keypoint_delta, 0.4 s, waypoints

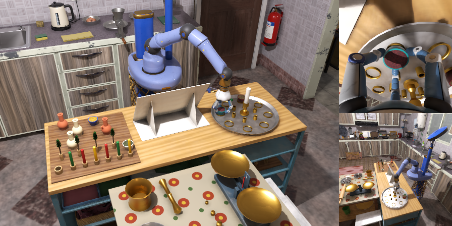R 319 1142 1590, -1 100 0, 83 1 56, 51, tips 0 -33 146, 31 17 146, -28 16 146. Base. Camera 1176, 0 59 81, 100 0 0

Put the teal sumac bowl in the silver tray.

R499498500497500497504500502t500499500i501500500m499500500 B500500500
